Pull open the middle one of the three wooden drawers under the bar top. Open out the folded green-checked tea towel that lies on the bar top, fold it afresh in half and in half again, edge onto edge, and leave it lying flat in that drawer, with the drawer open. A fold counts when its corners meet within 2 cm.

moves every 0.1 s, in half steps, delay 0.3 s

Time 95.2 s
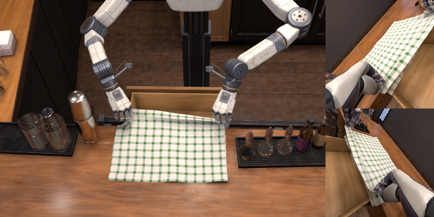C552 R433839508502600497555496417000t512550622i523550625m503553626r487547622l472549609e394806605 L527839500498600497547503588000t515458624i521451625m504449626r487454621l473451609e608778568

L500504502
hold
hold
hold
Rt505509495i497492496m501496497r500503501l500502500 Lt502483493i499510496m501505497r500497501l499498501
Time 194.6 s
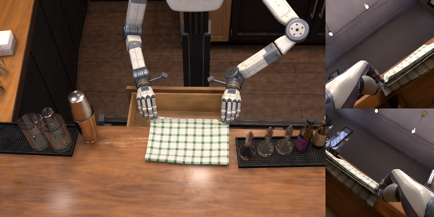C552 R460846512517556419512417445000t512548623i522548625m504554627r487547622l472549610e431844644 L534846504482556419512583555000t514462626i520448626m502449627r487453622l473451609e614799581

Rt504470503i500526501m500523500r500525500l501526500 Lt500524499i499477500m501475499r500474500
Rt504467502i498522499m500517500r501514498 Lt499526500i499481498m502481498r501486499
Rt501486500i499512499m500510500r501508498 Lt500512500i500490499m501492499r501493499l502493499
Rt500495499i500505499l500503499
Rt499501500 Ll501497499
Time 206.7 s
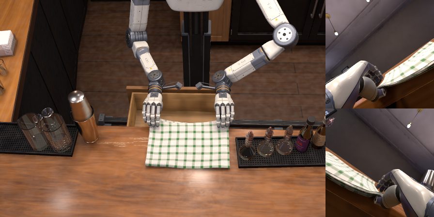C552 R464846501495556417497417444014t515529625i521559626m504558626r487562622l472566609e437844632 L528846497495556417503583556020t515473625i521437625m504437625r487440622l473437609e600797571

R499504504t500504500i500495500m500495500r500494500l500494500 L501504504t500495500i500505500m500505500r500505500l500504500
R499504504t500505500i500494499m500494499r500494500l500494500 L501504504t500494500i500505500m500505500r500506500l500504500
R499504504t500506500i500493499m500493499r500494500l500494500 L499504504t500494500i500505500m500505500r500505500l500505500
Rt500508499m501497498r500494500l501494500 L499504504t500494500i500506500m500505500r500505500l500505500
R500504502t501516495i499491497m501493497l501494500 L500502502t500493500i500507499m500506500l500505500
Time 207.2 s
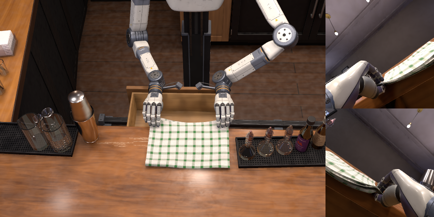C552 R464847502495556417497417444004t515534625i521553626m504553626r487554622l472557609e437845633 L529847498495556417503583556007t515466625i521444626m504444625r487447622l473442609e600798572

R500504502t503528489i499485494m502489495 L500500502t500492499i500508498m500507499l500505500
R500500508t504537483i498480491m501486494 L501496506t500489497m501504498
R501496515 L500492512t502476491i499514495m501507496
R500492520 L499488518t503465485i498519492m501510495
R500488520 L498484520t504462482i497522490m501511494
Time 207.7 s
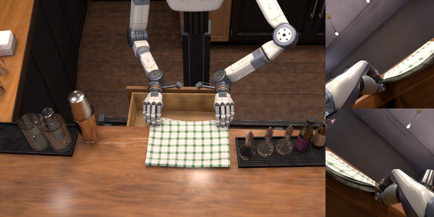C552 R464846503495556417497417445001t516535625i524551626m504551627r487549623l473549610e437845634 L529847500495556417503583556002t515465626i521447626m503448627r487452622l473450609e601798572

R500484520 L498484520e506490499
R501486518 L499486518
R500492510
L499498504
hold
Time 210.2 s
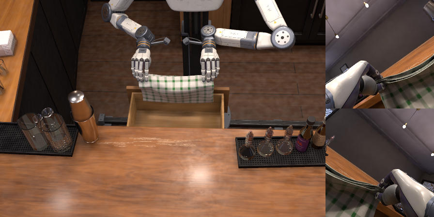C552 R452827548496566425497424435000t515535625i521552626m502550627r487548623l473548609e407831665 L516827545496566425503575566000t516463626i523448626m504449626r487453622l473451609e599804574

R502538513504500501500e512500523 L499538514504500501500e509538538
R500530510e511500516 L500528510e505524527
R501518506502500500500 L501518506502500500500
hold
hold
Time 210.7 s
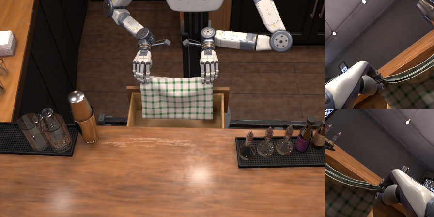C552 R452837554496569428497428431000t515535625i521552626m502549627r487548623l473548609e408829674 L516838550496569428504572569000t516463626i523448626m504449626r487453622l473451609e601816584

hold
hold
hold
hold
L500498500
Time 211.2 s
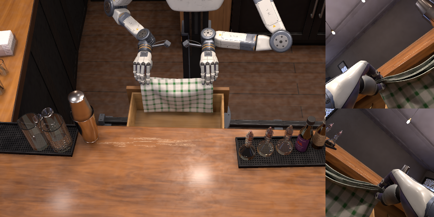C552 R452839554496570428497428431000t515535625i521552626m502549627r487548623l473548609e409829675 L516839551496570428504572569000t516463626i523448626m504449626r487453622l473451609e601817586

hold
hold
hold
hold
hold
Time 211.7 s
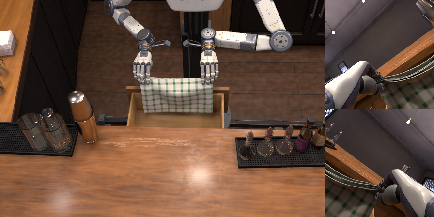C552 R452839554496570428497428431000t515535625i521552626m502549627r487548623l473548610e409829675 L516839551496570428504572569000t516463626i523448626m504449626r487453622l473451609e601817586

hold
hold
hold
hold
hold
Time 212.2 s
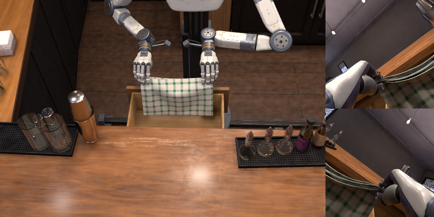C552 R452839554496570428497428431000t515535625i521552626m502549627r487548623l473548609e409829675 L516839551496569428504572569000t516463626i523448626m504449626r487453622l473451609e601817586

hold
hold
hold
hold
hold
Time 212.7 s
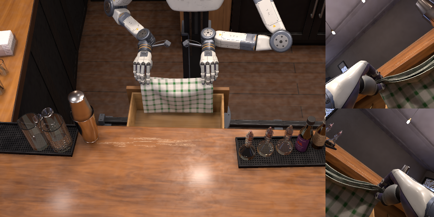C552 R452839554496570428497428431000t515535625i521552626m502549627r487548623l473548610e409829675 L516839551496569428504572569000t516463626i523448626m504449626r487453622l473451609e601817586

hold
hold
hold
hold
hold
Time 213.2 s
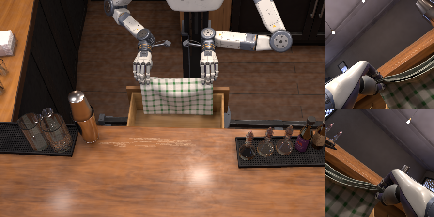C552 R452839554496570428497428431000t515535625i521552626m502549627r487548623l473548609e409829675 L516839551496569428504572569000t516463626i523448626m504449626r487453622l473451609e601817586

R499510504502500498500 L499510504502500498500
R498522508506500499500 L500522508506500499500
R500532508508500500500 L500532508508500500500
R502536502510500500500 L502536502510500500500
R500538490515500499500 L500538488515500499500
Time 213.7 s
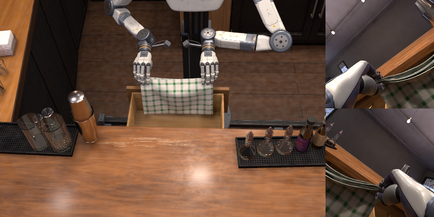C552 R452840555496570429496429430000t515535625i521552626m502549627r487548623l473548609e409829676 L516840551496570429504571570000t516463626i523448626m504449626r487453622l473451609e601817586

R499536475516500499500 L499538473516500499500e501494494
R497532463516500499500 L497534463518500499500i496521491e502488488
R496530456516500499500 L498528457516500499500e502488488
R497534451518500499500 L499532453518500499500e500488488
R500538449520500500500 L497538451518500499500e498488487
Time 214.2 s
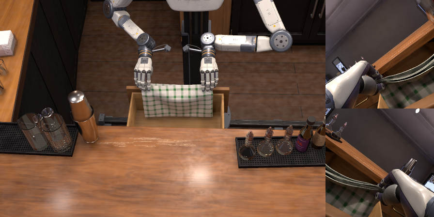C552 R452851551497579439496439421000t515535625i521552626m502549627r487548623l473548609e408830669 L516851548497579439504561579000t516463626i523448626m504449626r487453622l473451609e601818587

R498542447520500500500 L498542447520500500500e494488487
R496542446520500500500 L498542447520500500500e492490486
R496544446521500498500 L498544447520500500500e490492486
R498544447519500498500 L496544446518500499500e487492485
R498546447518500499500 L498546447518500499500e485492485
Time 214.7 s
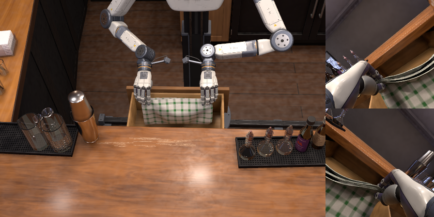C552 R451860540497588452495452413000t515535625i521552626m502549627r487548623l473548609e406832655 L516860536498588452505548587000t516464626i522448626m504449626r487453622l473451609e601816584

R498544449518500499500 L498544449518502499500
R498544449518500499500 L498544447518500499500
R498546449516500499500 L498544449516500499500
R497544451511500498500 L499544453512500500500
R499540455506500499500 L499540455508500500500
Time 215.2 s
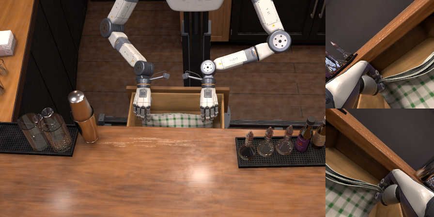C552 R451874525498595469495469405000t515535625i521552626m502549627r487548623l473548609e409833634 L515874522498595469505531595000t516464626i522448626m504449626r487453622l473451609e596814580

R498538459506500501500 L498538457e472500488
R500536459 L498536459502500500500
R498536459502500498500 L500536459502500500500
R498536459502500498500 L498534459502500500500
R497532463 L499532463502500500500
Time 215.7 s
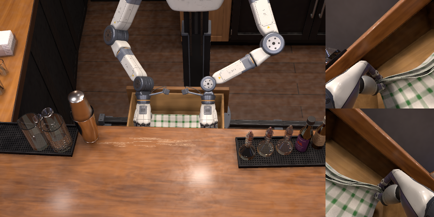C552 R450885513498597476495476403000t515535625i521552626m502549627r487548623l473548609e415834622 L514885510499597476505524597000t516464626i522448626m504449626r487453622l473451609e588814577

R498526467 L498528467
R499520473 L499522473
R498516477 L498516477
R499514482 L499512482
R499510485 L499510485
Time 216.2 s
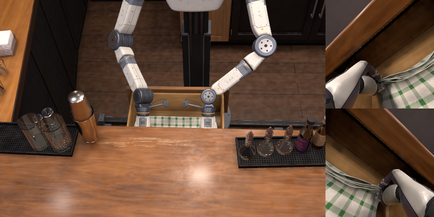C552 R449893504499597478495478403000t515535625i521552626m502549627r487548623l473548609e421833614 L513893501499598478505522597000t516464626i522448626m504449626r487453622l473451609e580816576

R500506492 L500506492
R500504498
L500500500
hold
hold
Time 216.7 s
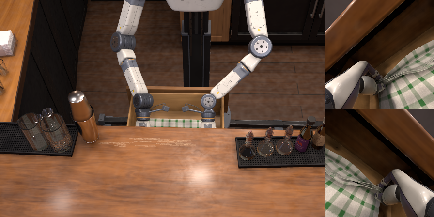C552 R449895501499597477495477403000t515535625i521552626m502550627r487548623l473548609e423833611 L513895498499597478505522597000t516464626i522448626m504449626r487453622l473451609e577816576

hold
hold
L500502498
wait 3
R499490514502500500500 L501490515502500500500
R499476528504500501500e470496519 L503476529504500499500e533488496
R498464542506500499500 L504464542506500499500e544482494
R501454549510500500500 L503454549510500500500
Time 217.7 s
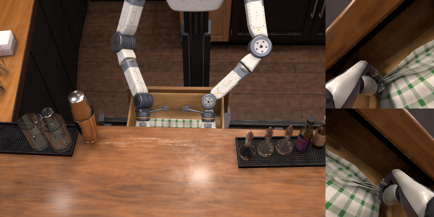C552 R449895501499597478495478403000t515535625i521552626m502550627r487548623l473548609e423833611 L513895498499597478505522597000t516464626i522448626m504449626r487453622l473451609e577816576

R500446555516500499500 L505448556516500499500
R499438557520500500500 L505438556521500498500
R499436557523500498500 L505436556523500498500
R502434555525500499500 L504434556525500499500e533462488
R502432555529500499500 L504432556529500499500
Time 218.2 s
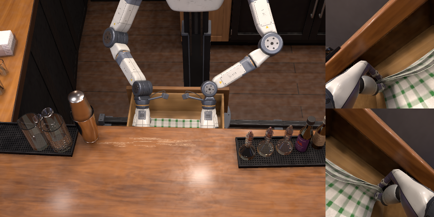C552 R449883514499599487494487401000t515535625i521552626m502549627r487548623l473548609e414831618 L515883510499599487505513599000t516464626i522448626m504449626r487453622l473451609e587812575

R502432553529500497500 L504432556529502497500
R500432551529498497500 L502432551529502497500
R501432549527498499500 L503432547527500499500
R501432545525500499500 L501434545525500499500e509466485
R502434543525500499500 L502436543525500499500
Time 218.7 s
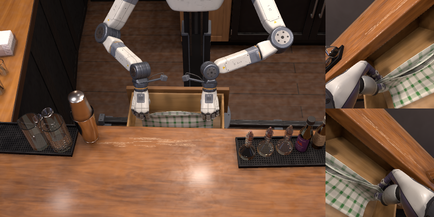C552 R450865531501599511494511401000t515535625i521552626m502549627r487548623l473548609e404824618 L516864527501599511506489599000t516464626i522448626m504449626r487453622l473451609e597802572

R502440543522500500500 L501442545523500498500
R501450545520500500500e487480485 L503450547521500498500
R501462545516500499500 L501462547516500499500
R500472543513500498500 L502474543513500498500
R501482537508500500500 L501484537508500500500
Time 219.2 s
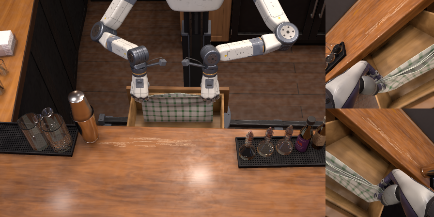C552 R451850542501596529495529404000t515535625i521552626m502549627r487548623l473548609e401821615 L517850539501596529505471596000t516464626i522448626m504449626r487453622l473451609e599796570

R501488529506500501500 L501488529506500499500
R501494516504500501500 L501494516
hold
hold
hold
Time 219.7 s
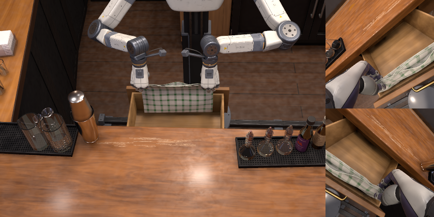C552 R451844553502593537495537407000t515535625i521552626m502549627r487548623l473548609e398818615 L517844549502593537505463593000t516464626i522448626m504449626r487453622l473451609e600795570

hold
hold
hold
hold
hold
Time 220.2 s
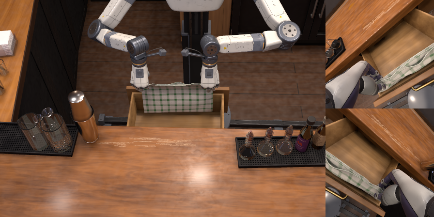C552 R451844553502593537495537407000t515535625i521552626m502549627r487548623l473548609e398818615 L517844549502593537505463593000t516464626i522448626m504449626r487453622l473451609e600795570

hold
hold
hold
hold
hold
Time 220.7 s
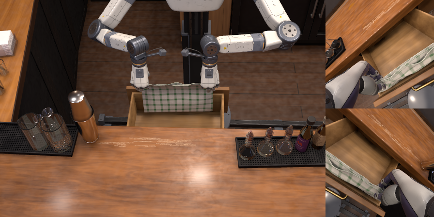C552 R451844553502593537495537407000t515535625i521552626m502549627r487548623l473548609e399818615 L517844549502593537505463593000t516464626i522448626m504449626r487453622l473451609e600795570

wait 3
R500510500498500500500 L500510500498500500500
R500522498496500499500 L500522498496500501500
R499530494494500501500 L499530494494500501500
R499534485492500500500 L501534486492500500500
R499536475492500500500 L500536478492500500500
R498536467492500500500 L500536469492500500500
R499538461492500500500 L497538461490500500500e494506501
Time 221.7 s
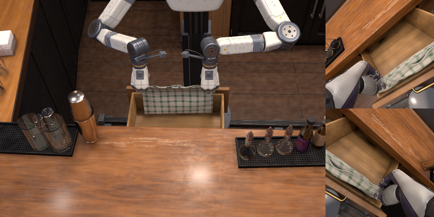C552 R451849551502594534495534406000t515535625i521552626m502549627r487548623l473548609e398820618 L517849548502594534505466594000t516464626i522448626m504449626r487453622l473451609e600797571

R498542459490500500500 L498540457490500500500
R498544457488500500500 L499544455488500500500
R499546455486500499500 L499546455487500502500
R497546455485500501500 L499546455487500502500
R497546455487500502500 L499546455487500502500
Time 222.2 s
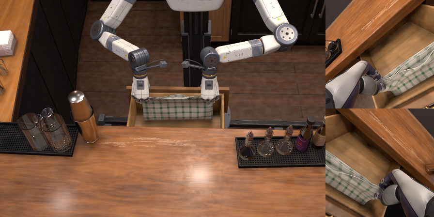C552 R451859542501596527495527404000t515535625i521552626m502549627r487548623l473548609e402822618 L517859538502596526505473596000t516464626i522448626m504449626r487453622l473451609e598800572

R499546455487500502500 L497546455487500502500
R499546453488500500500 L499548453487500502500
R497548453486500499500 L499548453486500499500e480514500
R497546455485502501500 L497546455486500499500e478514500
R498544457485502501500 L498544457485498501500e477516502
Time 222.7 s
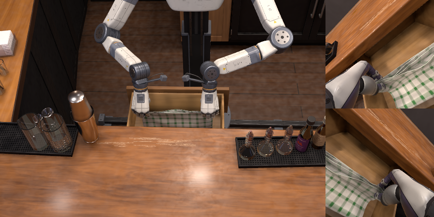C552 R450870531501599517495517402000t515535625i521552626m502549627r487548623l473548609e405825616 L516870527501599517506483598000t516464626i522448626m504449626r487453622l473451609e595804572

R498542459487500502500 L498542459487498502500
R499540461488500500500 L499540461487500502500
R499538463486500499500 L499538463487500502500
R497536463485500501500 L499536463485500501500
R499534465487500502500 L497534465486500499500
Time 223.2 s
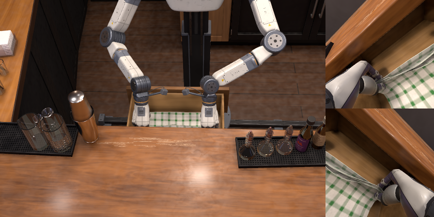C552 R449883518500600505495505400000t515535625i521552626m502549627r487548622l473548609e413828613 L515883514500600505506495600000t516463626i522448626m504449626r487453622l473451609e587809573

R498528467488500500500 L500530469488500500500
R499524473488500500500 L499526473489500502500
R498520477490500500500 L500520478490500500500
R499516482492500500500 L500516480492500500500
R497512483494502501500 L499512484494500501500
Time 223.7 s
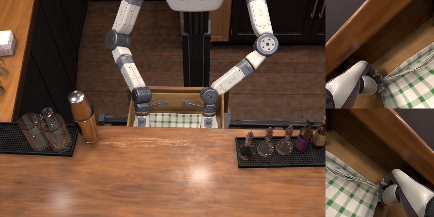C552 R449892509500600495495495400000t515535625i521552626m502549627r487548622l473548609e418830611 L515891505500600495506505600000t516463626i522448626m504449626r487453622l473451609e582813574

R498512487496502501500 L499510485494498501500
R500508492496500501500
hold
L502504500
hold
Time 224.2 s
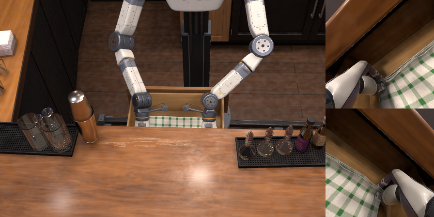C552 R449896504499599488494488401000t515536625i521552626m502550627r487548622l473548609e422831609 L514895500499599488505512599000t516463626i522448626m504449626r487453622l473451609e577815575

hold
hold
hold
R498502498
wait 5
R501500496t504534484i498480491m503489494r500500499l499501500 L500504498498500500500t503464483i497520491m501509495l499499500
R501500496498500500500t502520492i499492497m502500497r499509501l498506501 L501504496t501478491i498507497m500499498r499491501l497492502
R499500496496500499500t500495499i500513501m501517500r498524502l497520502 L501502496496500499500t499505498i499486501m500481501r498477501l497477502
R499500496496500499500t500478500i500525500m502529500r499530501l500530500 Lt499523499i500476500m501477500r500471500l500470500
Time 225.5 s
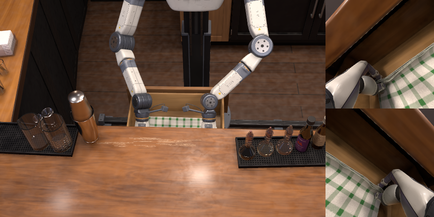C552 R448896503499599488495487401000t515536625i521552626m501550627r487548622l473548609e422831609 L514895500499599488505512599000t516463626i522448626m504449626r487453622l473451609e577815575

R499500496496500501500t500474500i500525499m502526499r501520499l501523499 L501500496496500499500t499528499i500473498m501475499r501480500
R500498498i500519498r503508498 L501498496t500521500i500482498r502490499l502488498
R500498498496500499500t500493500i500507499r502505498l501507499 L500498498496500501500t500508500i500493499m500493500r501494499l501495499
R500498498496500499500t500499500 L498498498t500501500
hold
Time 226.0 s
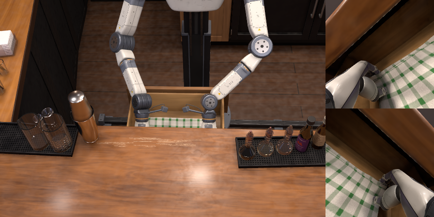C552 R448896502499599485495485401039t515520625i521573627m503575627r486576623l471576610e422831609 L514896499499599485505515599038t515479625i521426626m504426626r486426622l471422610e577816575

hold
Lr500499500
R500498500 L500498500498500500500
R500492500498500500500 L502492500496500499500e507494495
R500486502496500501500 L502486502496500499500
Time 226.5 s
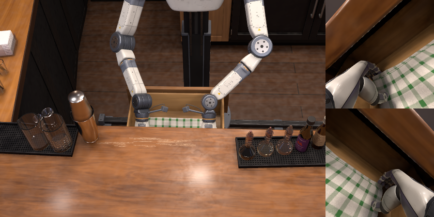C552 R448895502499598483495483402052t515513625i521580626m504581625r488580621l472583609e422832610 L514895498499599483505517598052t515487624i521419625m504419626r487420622l472418609e577816576

R500482502496500501500 L500480502496500501500
R499478504496500501500 L501478504496500501500
R501476506 L501478506
R502478509 L500478508
R502480511 L500480510
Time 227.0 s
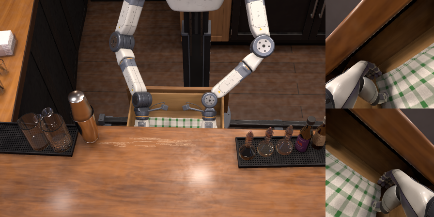C552 R448892502499598480495480402052t515513625i521580626m504581625r488580621l472583609e422832611 L514892498499598480505520598052t515487624i521419625m504419626r487419622l472418609e579815575

R500484510 L500482512
R498490508 L500490508
hold
hold
hold
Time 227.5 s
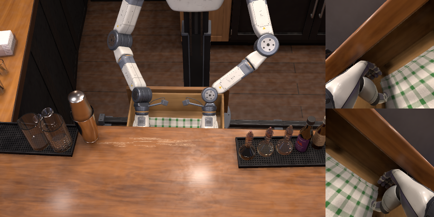C552 R448887504498598479495479402052t515513625i521580626m504581625r488580621l472583609e419832614 L515887501499598479505521598052t515487624i521419625m504419626r487419622l472418609e584814575

R502508509509500498500e491492492 L501496518
R503516517519500498500 L501490537
R501522516527500499500 L502478551
R502526513531500500500 L504462556e540490506
R505526505529500499500 L504442552e541480500
R506526501523500498500 L504426544e537476497
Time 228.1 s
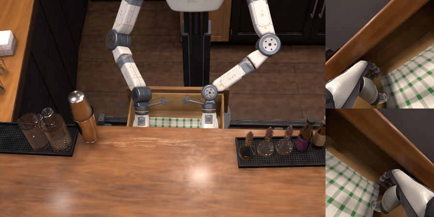C552 R449889506500599485495485401052t515513625i521580626m504581625r488580621l472583609e417831613 L514886505499598479505521598052t515487624i521419625m504419626r487419622l472418609e586814576

R504522499513500498500 L501416537e533474496
R500516498 L502410533e530470492
R500510500 L506408530e528466491
R500508500 L509404526498500500500e528464491
R500508498 L512404521e526464491
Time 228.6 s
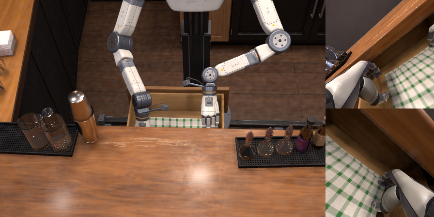C552 R450895509501600507495507400052t515513625i521580626m504581625r488580621l472583609e420828605 L516870517498598479505521598052t515487624i521419625m504419626r487419622l472418609e596810577

R500508498 L517406519498500500500e526464493
L521406520496500499500e529464495
L528410524496500499500e533462498
L541416522494500499500e544462506
L553424520492500500500e553462518
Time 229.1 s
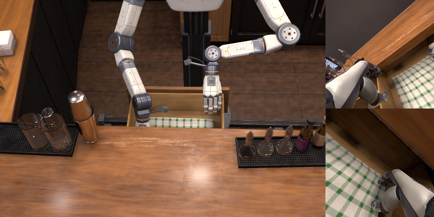C552 R450897508501600507495507400052t515513625i521580626m504580625r488580621l472583609e422828605 L519843525498597477505523597052t515487624i521419625m504419626r487419622l472418609e605799574

Ri500501500 L562434516492500500500e562464528
L566444515492500500500e565464535
L563454512492500500500
Ri500502500m500501501 L553466510492500500500
R500504502502500500500 L530480504496500499500
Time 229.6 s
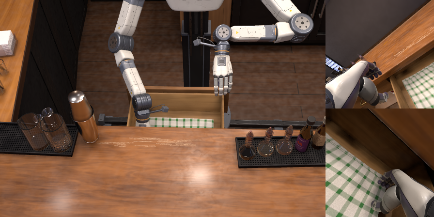C552 R450897508501600506495506400052t515513625i521580626m504580625r488580621l472583609e422829605 L532823530498595470505530595052t515487624i521419625m504419626r487419622l472418609e619789580

L510494500
hold
hold
R500504500
hold
